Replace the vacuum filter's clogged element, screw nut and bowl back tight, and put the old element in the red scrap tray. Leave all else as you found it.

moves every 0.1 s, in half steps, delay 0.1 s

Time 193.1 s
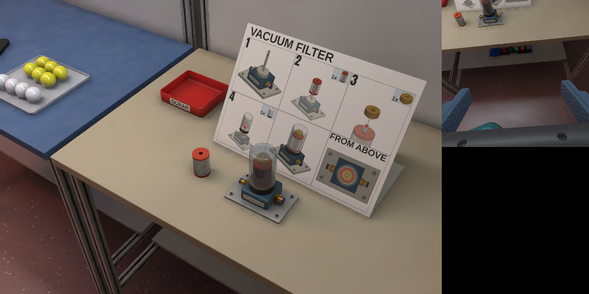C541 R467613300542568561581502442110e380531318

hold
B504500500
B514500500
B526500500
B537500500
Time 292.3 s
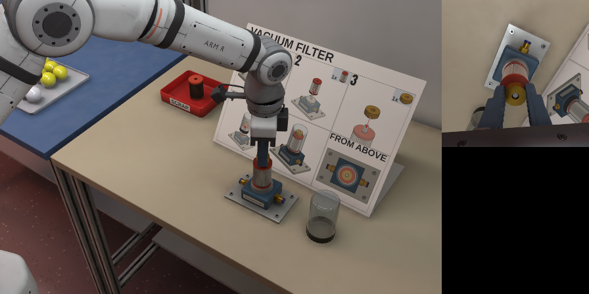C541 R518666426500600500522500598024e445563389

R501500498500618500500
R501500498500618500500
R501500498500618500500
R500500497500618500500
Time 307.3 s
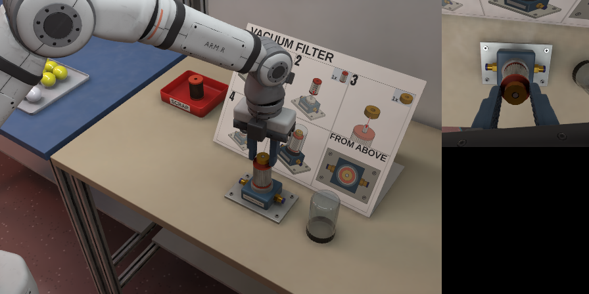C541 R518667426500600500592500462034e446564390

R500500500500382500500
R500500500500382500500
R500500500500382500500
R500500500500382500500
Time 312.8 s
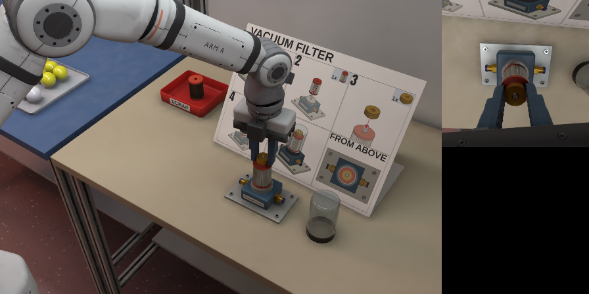C541 R518667427501600500588500452025e446564390

hold
R498500499500526500500
R500500497500548500500
R498500499500540500500
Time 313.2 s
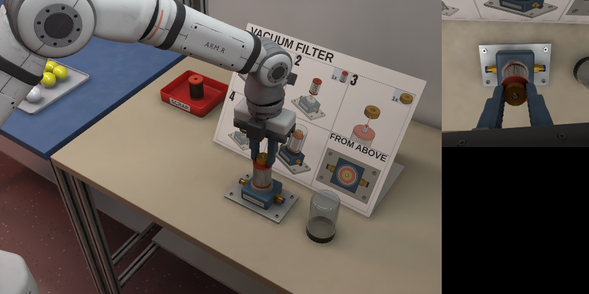C541 R518667426501600500582500443026e446564390

hold
R500500500
hold
R500500500500500500540
R500500500500500500540
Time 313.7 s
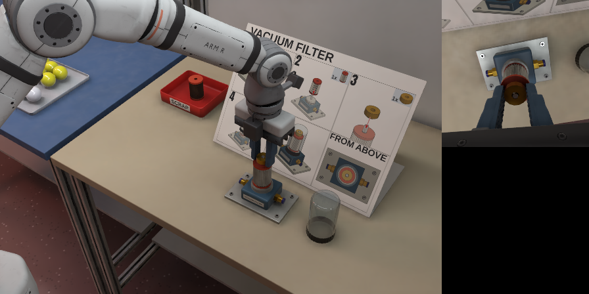C541 R518667426501600500574500433026e446564390

R500500500500500500540
R500500500500500500536
hold
hold
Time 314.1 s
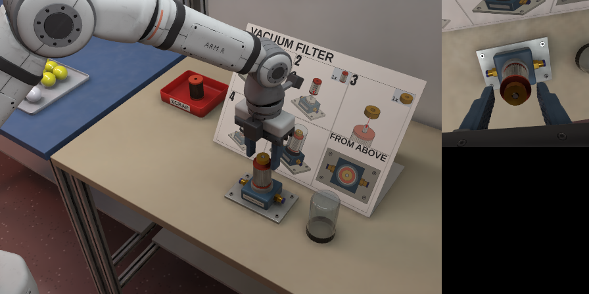C541 R518667426500600500574500433056e446564390

hold
hold
R500496500500498500500
R500482500500482500500
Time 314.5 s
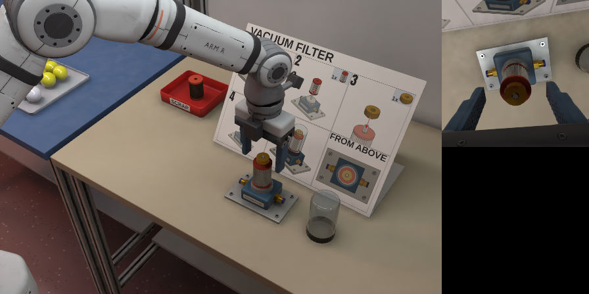C541 R518667426500600500574500433074e446564390

R500466500500462500500
R504458495500434500500
R511460486500412500500
R528472471500400500500
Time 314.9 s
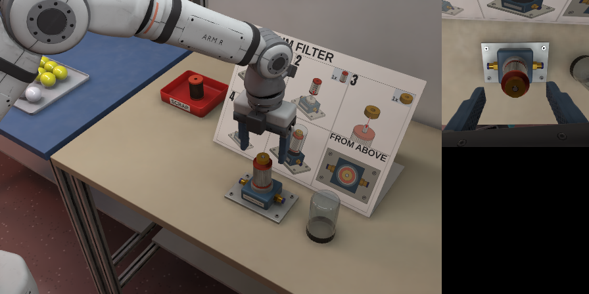C541 R518662426501600500589499455074e444562389

R540486458500398500500
R545498452500398500500
R544500450500396500500
R540502452500396500500
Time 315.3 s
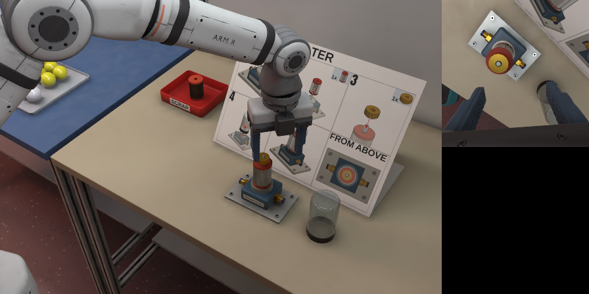C541 R526658418501600501597499525074e447563385

R541504454500396500500
R546506450500398500500
R551506448498398499500
R545512452498398499500
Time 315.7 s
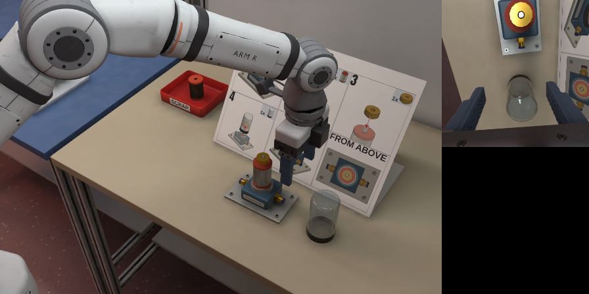C541 R535659409500600501554499584074e452567381

R534520463500400500500
R520528478500416500500
R510528487500438500500
R502518494498466499500
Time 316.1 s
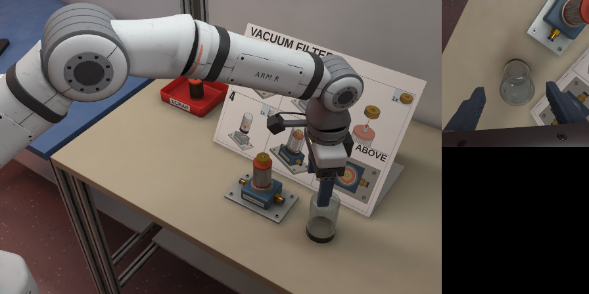C541 R542662401499600501489499599074e458573377

hold
hold
R502516504500500500500
R506536505
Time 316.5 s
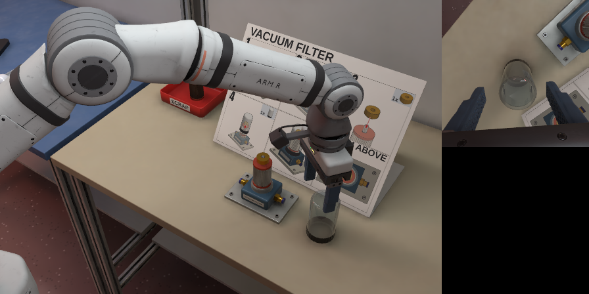C541 R543665400500600500474500597074e458574377

R512558507
R516566505
R515566507
R512558507
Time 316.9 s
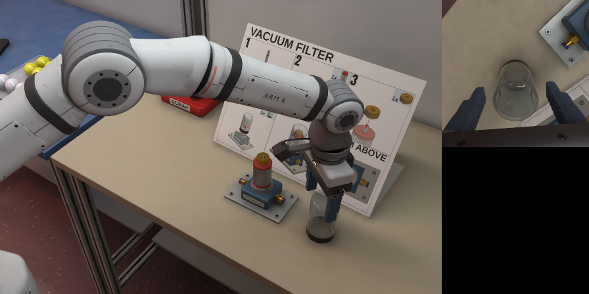C541 R545675401499600500474500596074e462580379

R508544506
R508530503
R504516501
hold
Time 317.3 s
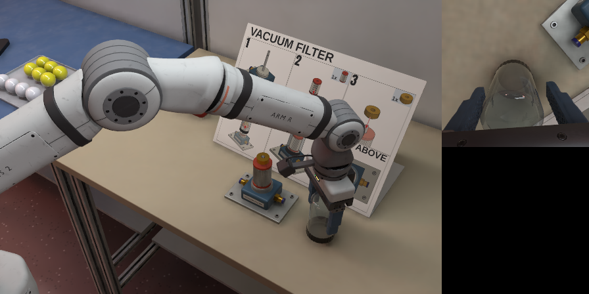C541 R547685402500600500474500596074e466587380

hold
hold
R500498500500500500460
R500500500500500500460
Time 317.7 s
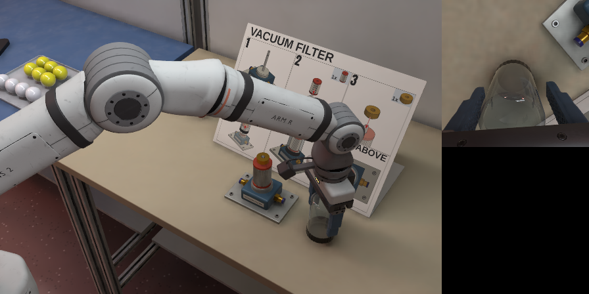C541 R547686402500600500474500596074e466587380

R500500500500500500460
R500500500500500500460
R500500500500500500460
R500500500500500500490
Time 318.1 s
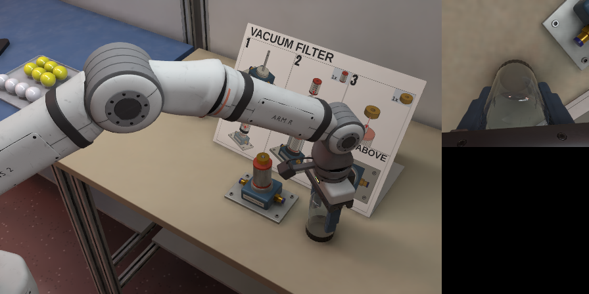C541 R547686402500600500474500596055e466588380

R500496500500498500490
R498478499500490500490
R498454499500476500500
R498424499500446500500
R497408500500418500500
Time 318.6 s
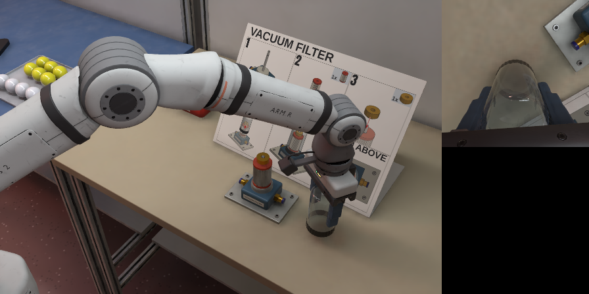C541 R547680402500600500462500592055e465585380

R495404504500400500500
R492410507500394500500
R487420513500394500500
R481428518500396500500
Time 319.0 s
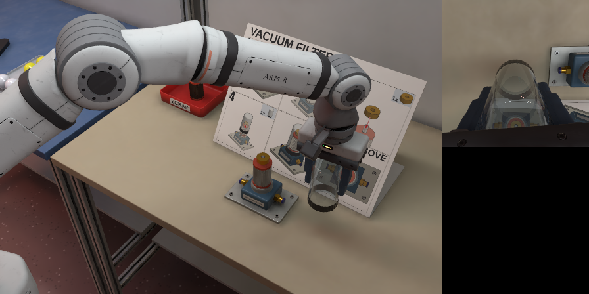C541 R546661403500600500411500545055e460577379

R474440523499412502500
R474454523499432502500
R483476515500462500500
R494490505
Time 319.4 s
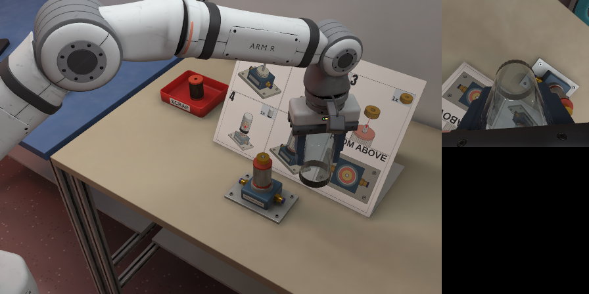C541 R541649408500600499401500489055e455570380

hold
hold
R486498512500472500500
R470496525500442500500
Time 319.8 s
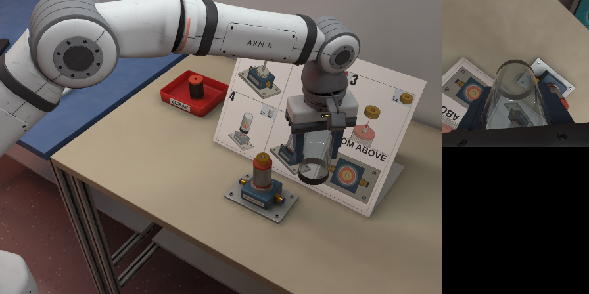C541 R540649408500600500401500486055e454569380

R457494535500418500500
R455494538500404500500
R456496537500394500500
R456496537500392500500
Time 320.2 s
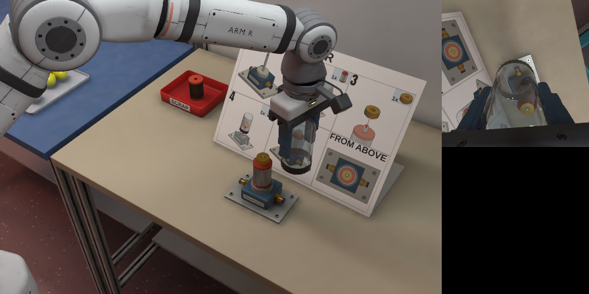C541 R532648415500600500428500431055e449564383

R453496537500392500500
R451498540500396500500
R453508537500404500500
R461520531500418500500
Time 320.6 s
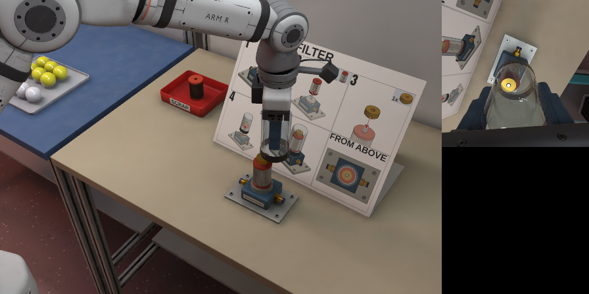C541 R522648423501600500495500400055e443559385

R476530517500450503500
R491534505
R499530502500498500500
R500520500
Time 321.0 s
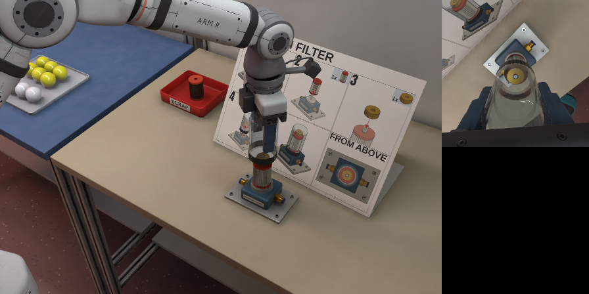C541 R518654426500600500525500403055e442559388

R498510499
hold
hold
hold
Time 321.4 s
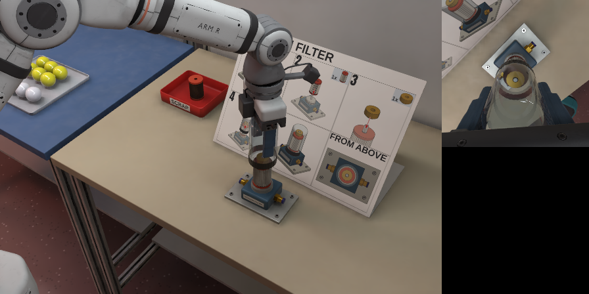C541 R518656426500600500525499403055e442560388

R500500500
R500508500
R500524500
R500542500
R500554500
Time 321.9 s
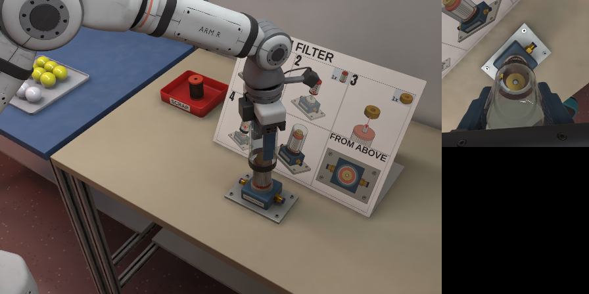C541 R518660426500600500525499403055e443560388

R503556500
R501548498
R498536499
R498524499
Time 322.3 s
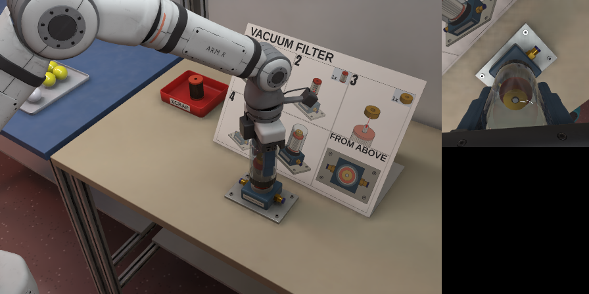C541 R518671426500600500525499403055e446565390

R498514499
R502510501
R502508501500508500500
R502504501500550500500
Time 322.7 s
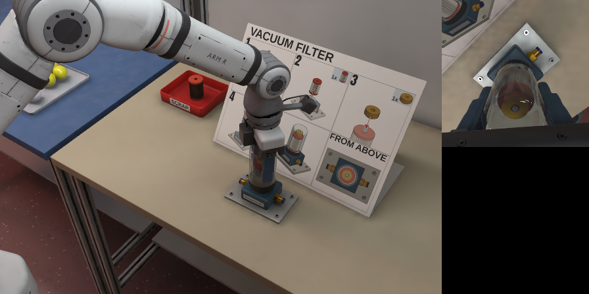C541 R518674426500600500525500403055e447566391

R502504501500594500500
R502504501500620500500
R502504501500626500500
R502504501500626500500
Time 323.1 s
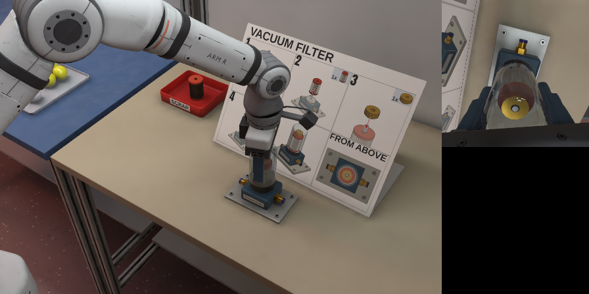C541 R518674427500600500460500408055e448566391

R503504500500626500500
R501504498500628500500
R501504498500628500500
R501504498500626500500
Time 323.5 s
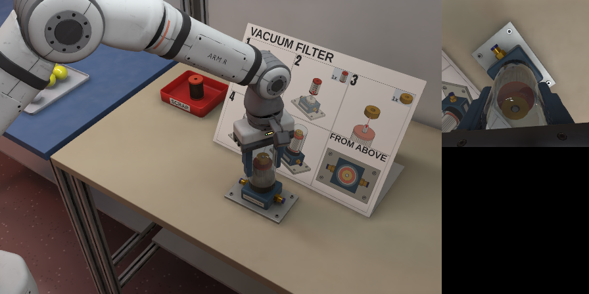C541 R518674427500600500403500474055e448567391

R501504498500626500500
R500504497500626500500
R500504497500628500500
R500504497500628500500
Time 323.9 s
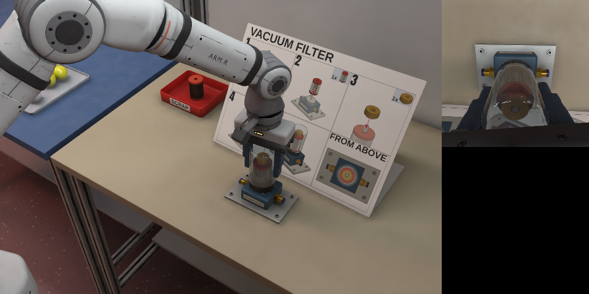C541 R519674427500600500419500559055e448567391

R498504499500626500500
R498504499500626500500
R498504499500626500500
R498504499500628500500
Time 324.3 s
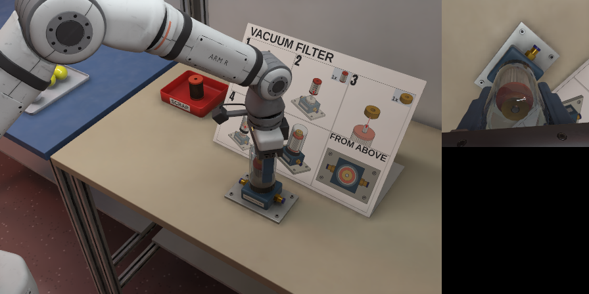C541 R519674426500600500496500600055e448567391

R496504499500628500500
R497504500500626500500
R497504500500626500500
R497504500500626500500
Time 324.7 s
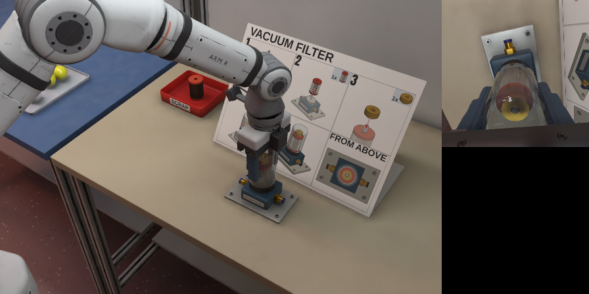C541 R519674426500600500576500565055e448567391

R497504500500628500500
R497504500500628500500
R497504500500626500500
R499504502500626500500
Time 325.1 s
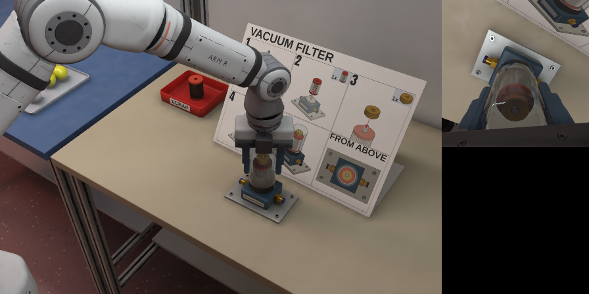C541 R518674426500600500598500481055e448567391

R499504502500618500500
R499504502500578500500
hold
hold
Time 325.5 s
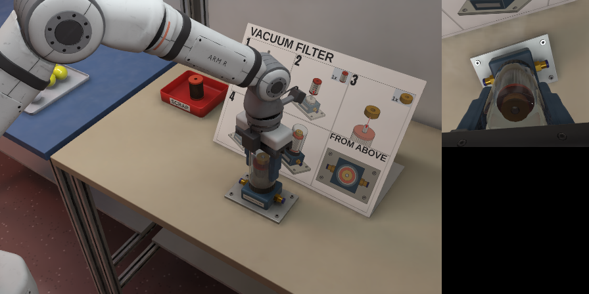C541 R518675426500600500565500424055e448567391

hold
R499504502500496500514
R499504502500482500510
R499504502500446500500
R500500500500412500500
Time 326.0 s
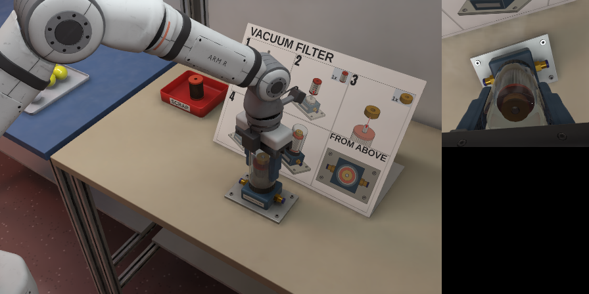C541 R518675426500600500569500427060e448567391

R501498498500392500500
R503498500500388500500
R503498500500388500500
R500498500500388500500
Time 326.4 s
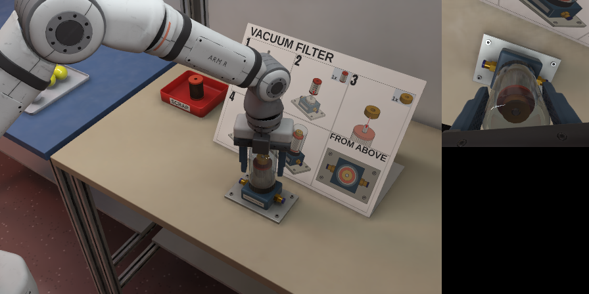C541 R518675426500600500599500489065e448567391

R498498499500388500500
R498500499500388500500
R500500500500388500500
R500500500500388500500
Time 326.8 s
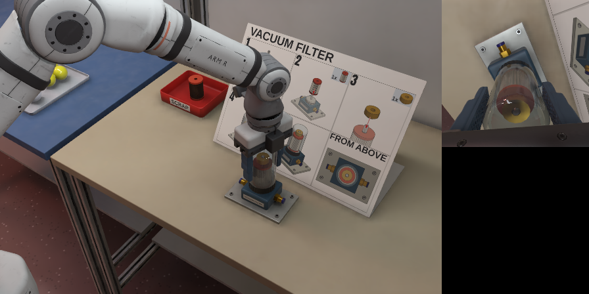C541 R518675426500600500577500564065e448567391

R500500500500390500500
R500500500500390500500
R501500498499388502500
R501498498499388502500
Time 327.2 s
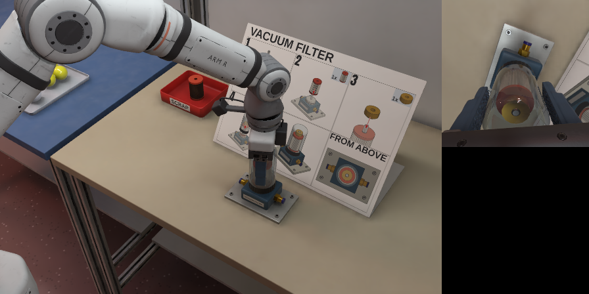C541 R518675426500600501508499600065e448567391

R500498500500388500500
R500498500500388500500
R500498500500388500500
R500498500500396500500
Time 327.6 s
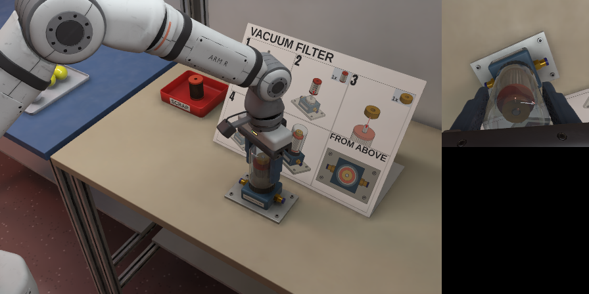C541 R519674426500600500434500575065e448567391

R500500500500432500500
hold
R500500500500496500500
hold
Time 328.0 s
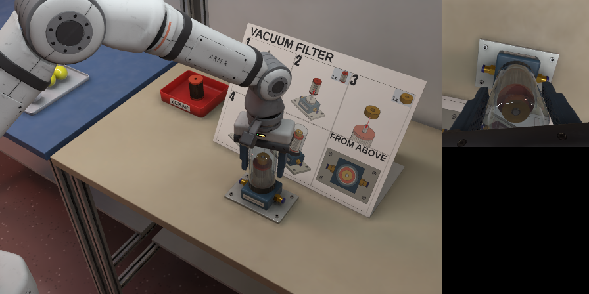C541 R519674426499600500406500534065e448567391

R500498500500500500460
R500500500500500500460
R500500500500500500460
R500500500500502500460
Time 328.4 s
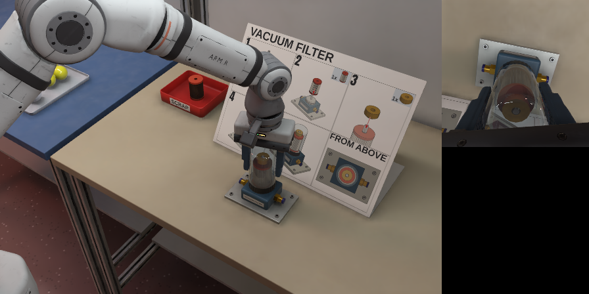C541 R519674426499600500406500533055e448567391

R500500500500502500490
R500500500500500500490
R500500500500506500490
R500500500500544500500
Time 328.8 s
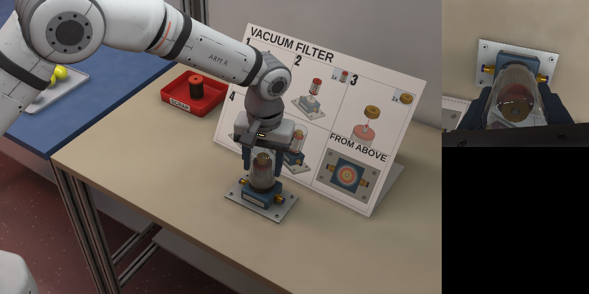C541 R519674426499600500406500534055e448567391

R500500500500586500500
R500500500500610500500
R500500500500614500500
R500500500500614500500
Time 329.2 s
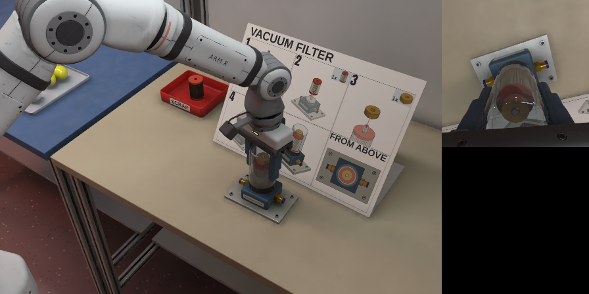C541 R518674426499600500442500582055e448567391

R500502500500614500500
R500502500500614500500
R500500500500614500500
R500502500500612500500
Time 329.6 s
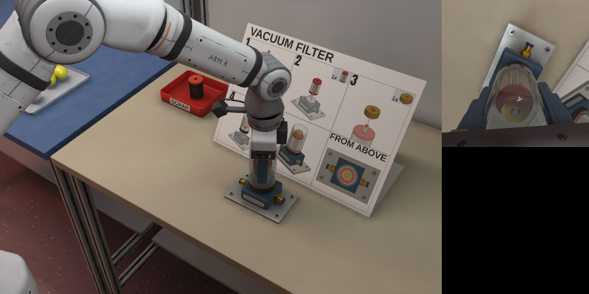C541 R518675426500600501520500598055e448567391

R498502499500612500500
R498500499500614500500
R500500497500614500500
R498500499500614500500
